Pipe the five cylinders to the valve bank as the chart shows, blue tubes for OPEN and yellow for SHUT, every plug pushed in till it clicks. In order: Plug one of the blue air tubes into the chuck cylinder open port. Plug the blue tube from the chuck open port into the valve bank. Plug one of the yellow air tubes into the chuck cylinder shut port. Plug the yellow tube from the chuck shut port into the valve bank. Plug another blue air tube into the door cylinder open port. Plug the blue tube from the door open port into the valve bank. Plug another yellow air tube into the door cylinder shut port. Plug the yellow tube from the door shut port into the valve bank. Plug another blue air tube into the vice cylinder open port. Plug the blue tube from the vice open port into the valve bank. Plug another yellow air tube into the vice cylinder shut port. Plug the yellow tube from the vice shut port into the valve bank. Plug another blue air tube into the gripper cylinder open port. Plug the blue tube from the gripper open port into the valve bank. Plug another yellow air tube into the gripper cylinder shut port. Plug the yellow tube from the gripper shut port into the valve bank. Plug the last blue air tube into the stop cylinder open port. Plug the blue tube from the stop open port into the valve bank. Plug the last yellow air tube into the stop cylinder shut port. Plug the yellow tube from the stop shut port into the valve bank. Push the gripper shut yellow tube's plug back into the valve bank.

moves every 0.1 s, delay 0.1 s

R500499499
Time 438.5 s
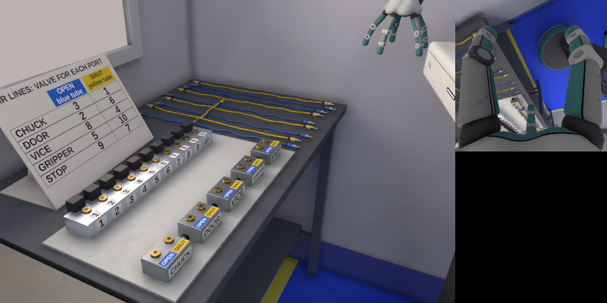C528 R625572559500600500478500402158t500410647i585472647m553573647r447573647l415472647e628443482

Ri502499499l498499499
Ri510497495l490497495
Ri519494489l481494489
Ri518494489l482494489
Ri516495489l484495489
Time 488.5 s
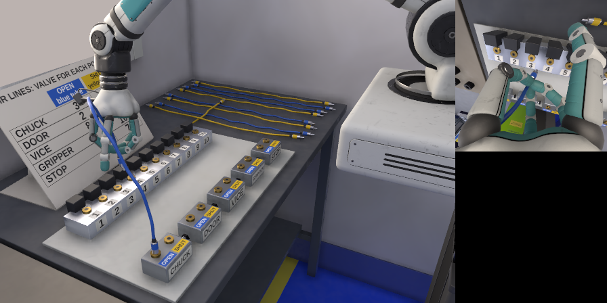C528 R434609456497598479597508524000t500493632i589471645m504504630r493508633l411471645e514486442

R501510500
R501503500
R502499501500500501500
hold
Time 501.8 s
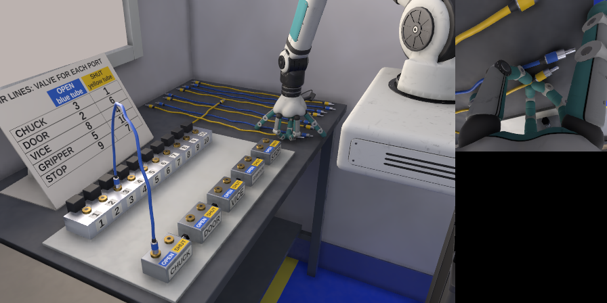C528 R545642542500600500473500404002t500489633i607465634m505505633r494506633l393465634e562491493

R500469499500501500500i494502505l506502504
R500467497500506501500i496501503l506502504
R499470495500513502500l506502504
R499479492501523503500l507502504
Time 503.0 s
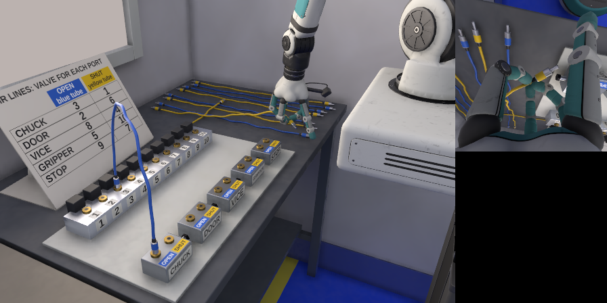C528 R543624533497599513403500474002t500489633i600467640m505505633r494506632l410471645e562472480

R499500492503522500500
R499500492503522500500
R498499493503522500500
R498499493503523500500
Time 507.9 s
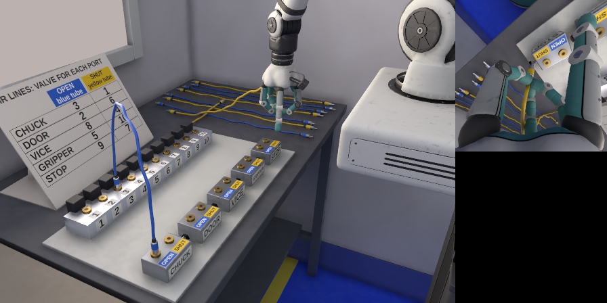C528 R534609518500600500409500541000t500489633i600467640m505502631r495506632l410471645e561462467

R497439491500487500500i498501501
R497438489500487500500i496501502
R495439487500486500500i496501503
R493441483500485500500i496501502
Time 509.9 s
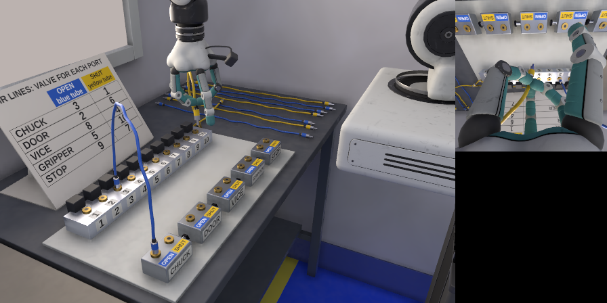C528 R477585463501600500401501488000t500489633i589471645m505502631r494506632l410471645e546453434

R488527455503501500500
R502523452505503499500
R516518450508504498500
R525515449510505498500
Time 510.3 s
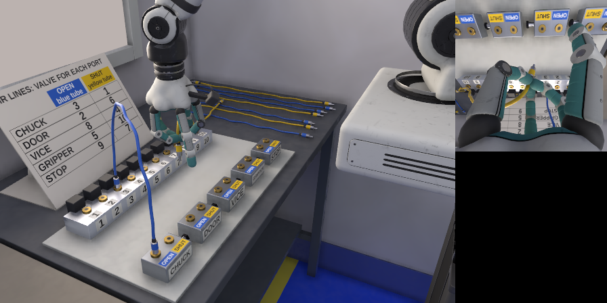C528 R470597444502600505401503490000t500490633i589471645m504501631r494506632l410471645e536458427

R521513450509509497500
R511512452507514497500
R494511455504520498500
R480510458502524499500
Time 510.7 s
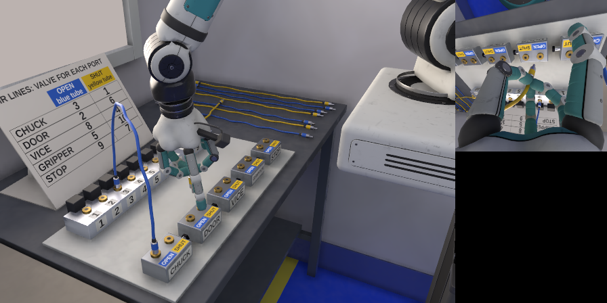C528 R479604422509598518400508504000t500490633i589471645m505501631r494506632l410471645e533460414

R476512466500522499500
R479514476499517500500
R488516487499510500500
R496517495499504500500
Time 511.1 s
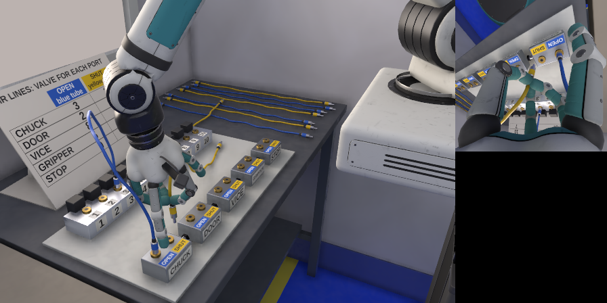C528 R469609406516597517407509536000t500490633i589471645m505501631r494506632l410471645e523469407

R500511499
R501503500500501501500
R501499501500500501500
hold
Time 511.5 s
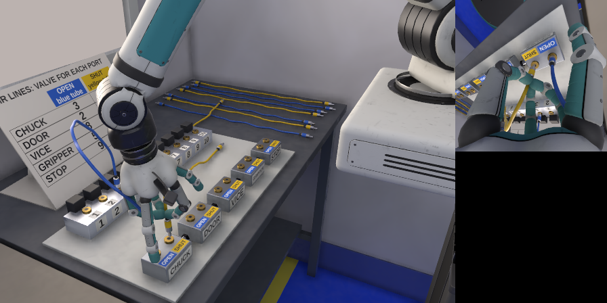C528 R468615404516597515409509540000t500490633i589471645m505501631r494506632l410471645e520473406

hold
R501499500
hold
hold
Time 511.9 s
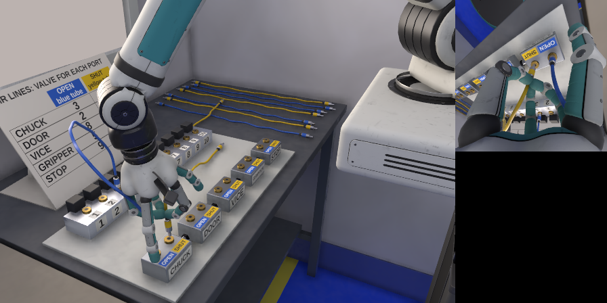C528 R468615405516597515408509539000t500490633i589471645m505501631r494506632l410471645e520473406

hold
hold
hold
hold
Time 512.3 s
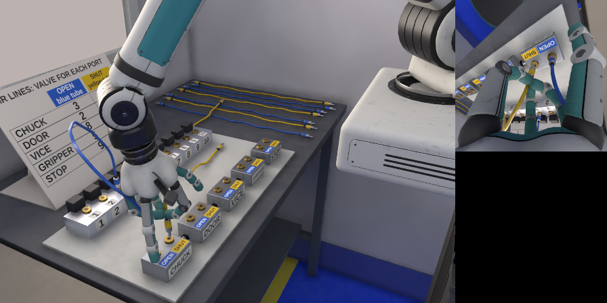C528 R468615404516597515408509539000t500490633i589471645m505501631r494506632l410471645e520473406

R501499501501500501500
R502502502503498504500
R502505503504496507500
R502506503502497506500
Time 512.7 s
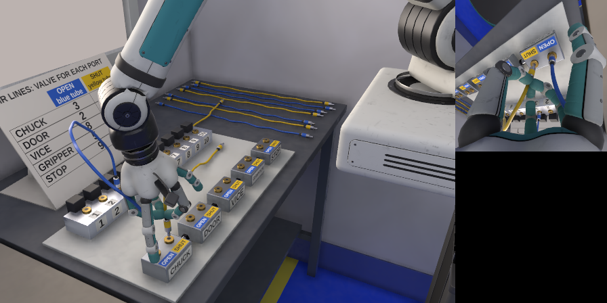C528 R468615405513598518408506538000t500490633i589471645m505501631r494506632l410471645e520473405

R501505502501499502500
R501505502
R501504501
R502504500
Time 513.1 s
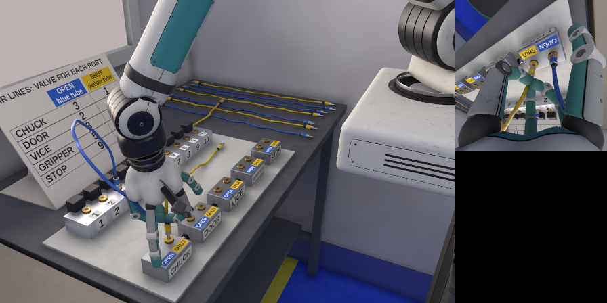C528 R467618406508598520407501536000t500490633i589471645m505501631r494506632l410471645e520473404

R503505500
hold
R502503501
hold
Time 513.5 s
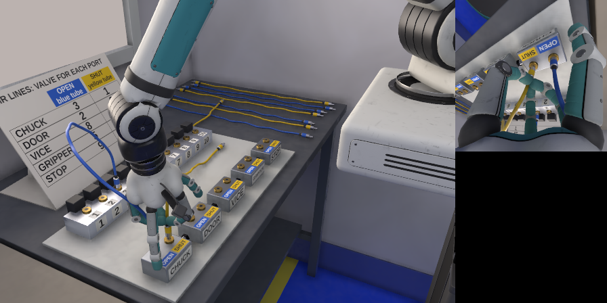C528 R468619406508598520407501536000t500490633i589471645m505501631r494506631l410471645e519474404

hold
hold
R502504500
R502507500
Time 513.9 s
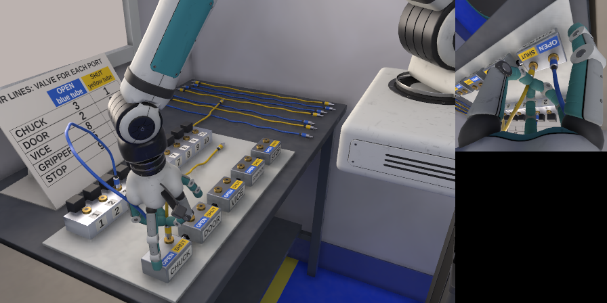C528 R467620406508598520407501536000t500490633i589471645m505501631r494506631l410471645e519474404

R503509500
R503510501
R503511501
R503511501
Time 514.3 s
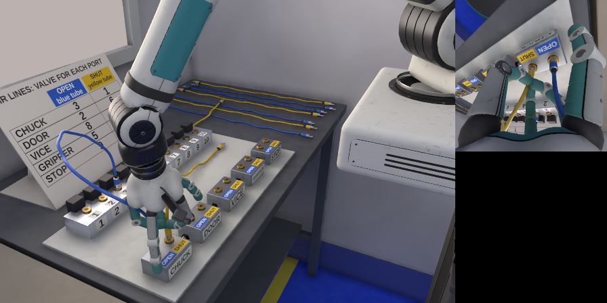C528 R468622406508598520407500536000t500490632i589471645m505501630r494506631l410471645e518476404

hold
hold
R503504501
R502500501
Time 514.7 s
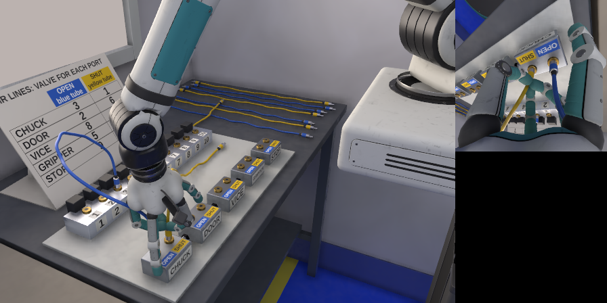C528 R468623405508598520407500536000t500490632i589471645m504501630r494505631l410471645e518476404

R502497502
R502496502
R501497501
R501497501
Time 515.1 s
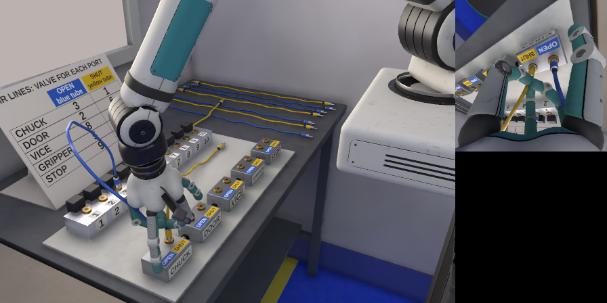C528 R468621406508598520407501536000t500490633i589471645m504501630r494505631l410471645e519475404

Rm491492490
hold
hold
hold
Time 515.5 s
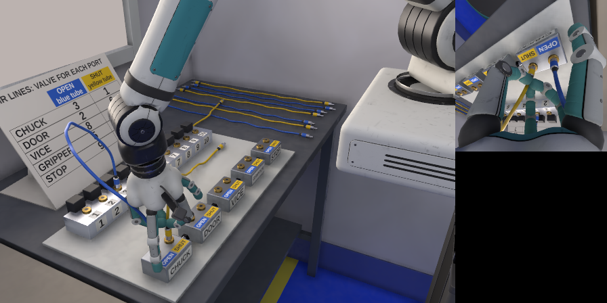C528 R468621406508598520407501536000t500490633i589471645m504501630r494505632l410471645e519475404

hold
R501497500t500511489i505498497m494496493r508492491l495498498
R501496500t500501495i513496493m501506498r501501497l485495491
R502494501499500501500t500493499i518494489m506513502r496508500l485495491
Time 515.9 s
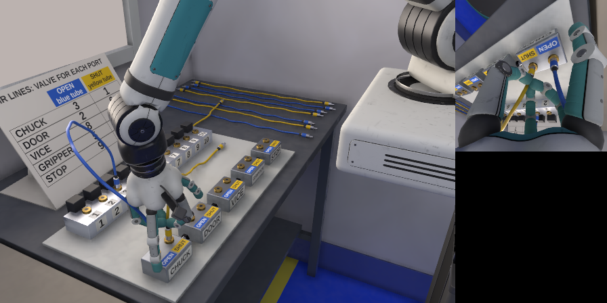C528 R468620406508598520407501536000t500489633i591470644m505501630r494506632l407470644e519475404

R503488505495500503500t500492500m507514503r495510501l487496491
R505483510491500504500t500492501i511496491m505510504r495508501l489496491
R508482517487500505500t500497501i508497493r497504501
R510482521484500507500r499501501
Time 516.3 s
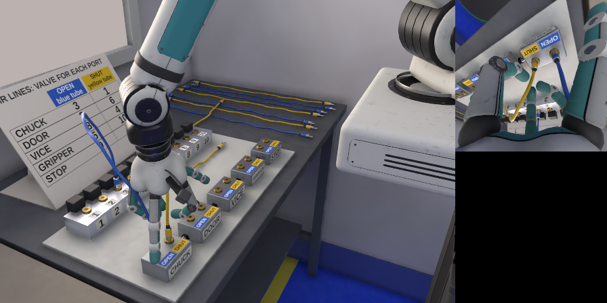C528 R469615408504599510407500535021t500481632i609465632m510514632r490515632l391464632e523470408

R512480526484500508500t500501500
R517474534487501507500l499500499
R521470541492505504500
R523471546499513500500
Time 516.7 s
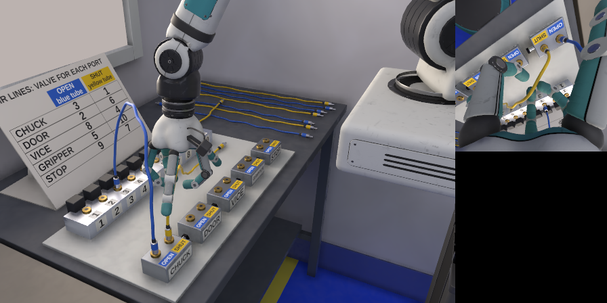C528 R474605421493599489407498538021t500481632i613463629m511515633r489516633l388463630e533460421

R522477549504522497500
R520489551505532496500
R518498553503540496500
R517505555501544498500
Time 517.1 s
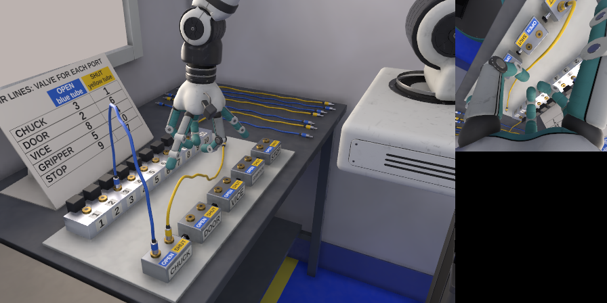C528 R483598443493600495429499570021t500482632i613463629m511515633r489515633l387463629e545453428

R517509555501546500500
R517510554502547501500
R517510554502547501500
R516510554502547501500
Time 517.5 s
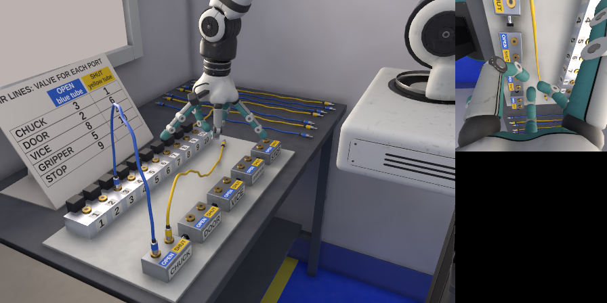C528 R490601467491600501491498600021t500482632i613463629m511515633r489515633l387463629e546454438

R515510554502547501500
R516510554502547500500
R516510554502547500500
R515510554502546500500
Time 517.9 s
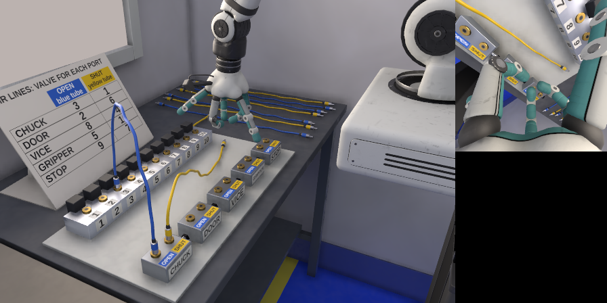C528 R496606492494600508559497581021t500482632i613463629m511515633r489515633l387463629e546459449

R515510554503546500500
R515510554503547499500
R515511554503547499500
R515511554502547499500
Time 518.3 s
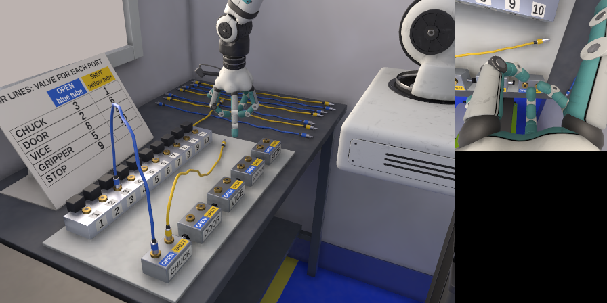C528 R503610515502599512597496522021t500482632i613463629m511515633r489515633l387463629e545466461

R515512553502544499500
R513516548503537499500
R511521541504527500500
R510528532505515502500
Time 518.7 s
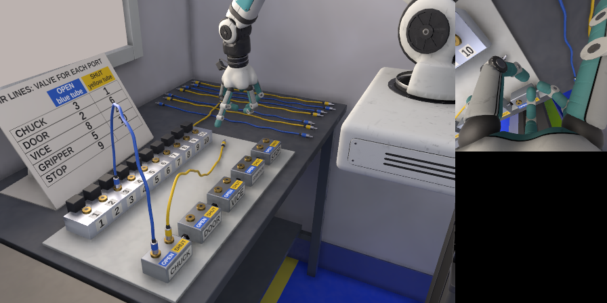C528 R509617538510599511592495462021t500482632i613463629m511515633r489515633l387463629e544478474

R507528523505506503500
R503517512
R501505503
R500500499502500500500
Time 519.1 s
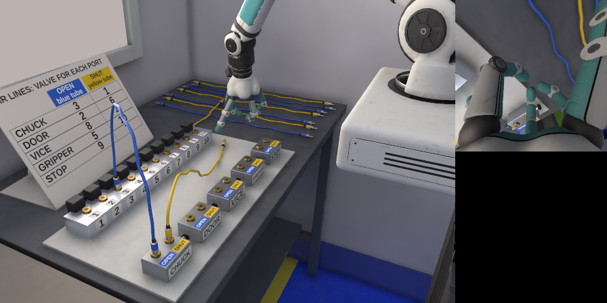C528 R511626547508599514588500453021t500482632i613463629m511515633r489515633l387463629e544487482

hold
hold
hold
R494510503500492500500t500498500m501502500r499501500
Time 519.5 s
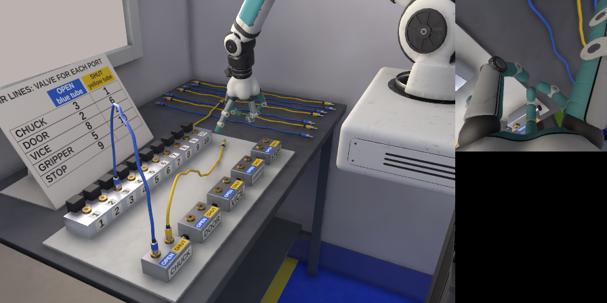C528 R511626546508598515588500453021t500482632i613463629m511515633r489515633l387463629e544487481

R489521506500486500500t500496500m502503500r498502500
R490522505500488500500t500497500
R494516503500492500500
R502510498
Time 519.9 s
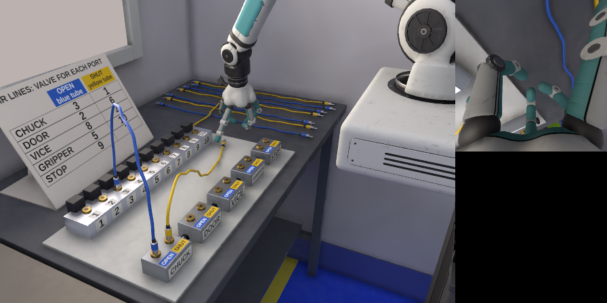C528 R507634549506599516595500468027t500478633i613463629m512518633r487517633l387463629e541494484

R508505495
R513502493
R516500491
R517498491
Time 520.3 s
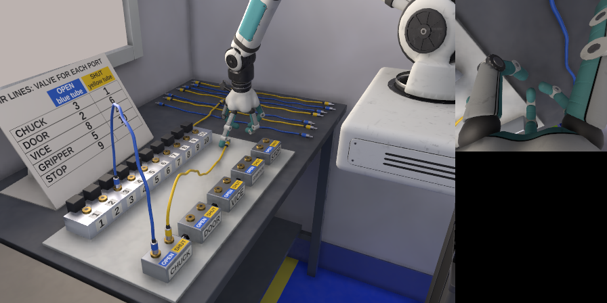C528 R511637547505599516595500469028t500478633i613463629m513518633r487517633l387463629e542494485

R515495492
R509487493
R502479492499500500500
R491482479497502501500
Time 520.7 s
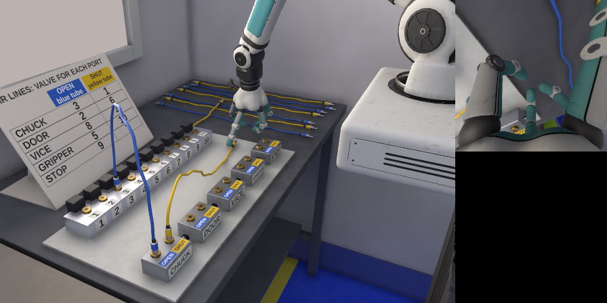C528 R516633544505599516595500469028t500478633i613463629m513518633r487517633l387463629e545489483

R481489464495505502500
R476494454493507503500
R474497451492508503500
R474498450493508503500
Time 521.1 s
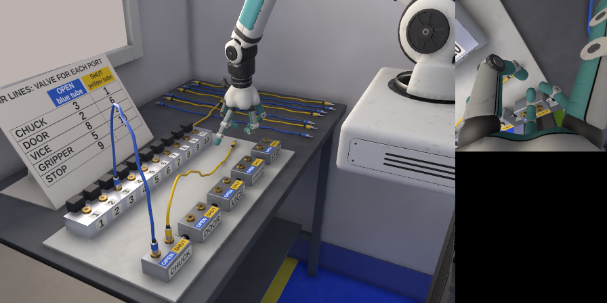C528 R507629527503600508592500462028t500478633i613463629m513518633r487517633l387463629e542483477

R476498454493507503500
R485499471495505502500
R496500489
hold
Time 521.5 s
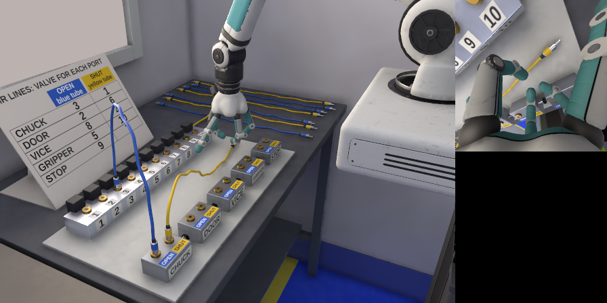C528 R499628511501600500589500454028t500478633i613463629m513518633r487517633l387463629e537480471

R501499501
hold
hold
R502494504500497501500
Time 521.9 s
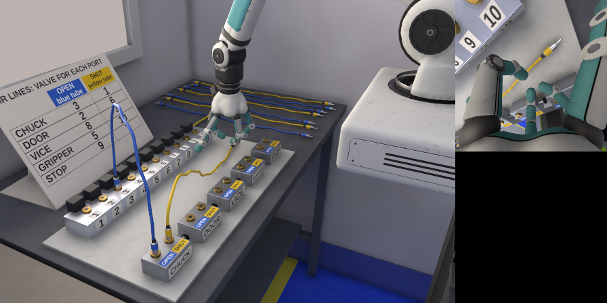C528 R499628511500600500589500454028t500478633i613463629m513518633r487517633l387463629e537480471

R504491509500493501500
R506497516500489500500
R507504519500487500500
R505505513500491500500
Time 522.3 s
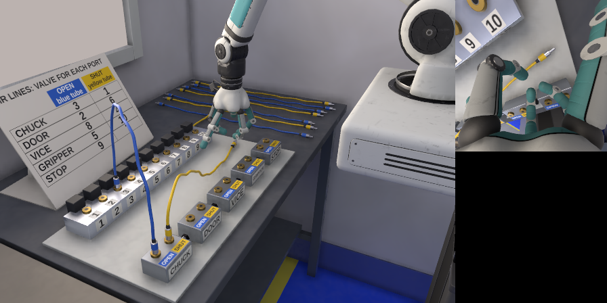C528 R500627516500600500594500465028t500478633i613463629m513518633r487517633l387463629e539480472

hold
hold
hold
hold
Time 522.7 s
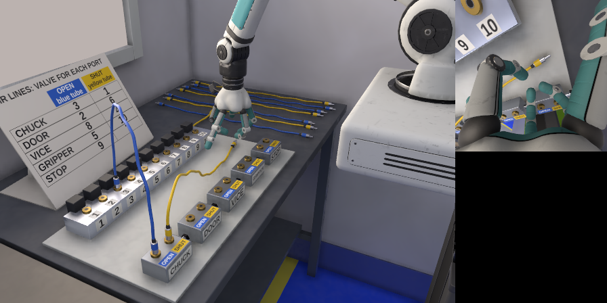C528 R501628519500600500595500470028t500478633i613463629m513518633r487517633l387463629e539482474

R501513500
R501527499
R501527498500501500500
R500518499
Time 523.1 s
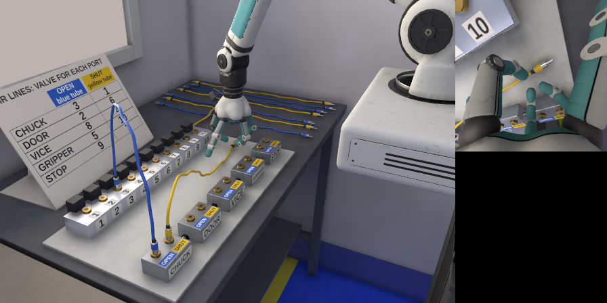C528 R501636518500600499595500470028t500478633i613463629m513518633r487517633l387463629e537486476

R501512499
R501508499
R501504499
Rr500501500
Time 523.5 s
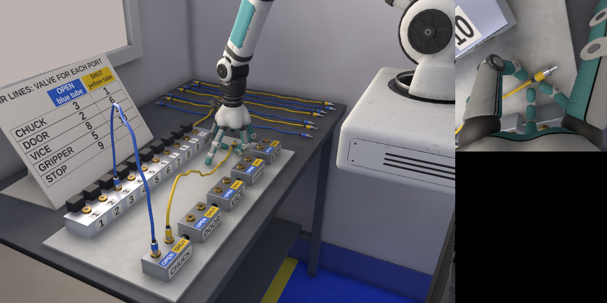C528 R501641518500600500595500469027t500478632i613463629m513518632r487517632l387463629e536491478

R501502500
hold
Rm501500501
Rt500499501
Rt500501501m500499501r501500501
Rt500504501m498496501r503497501
hold
Rt500504500m498496500r502496500
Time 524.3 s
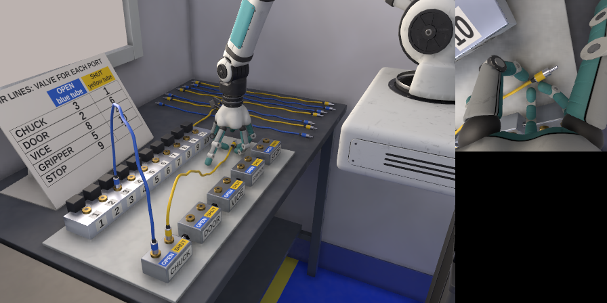C528 R501641518500600500595500469022t500481632i613463629m511516632r489516632l387463629e536491478

Rt500504500m497496500r502496500
Rt500504501r502496501
Rt500504501m498497501r502497501
R501501499t500504501m498497501r502497501
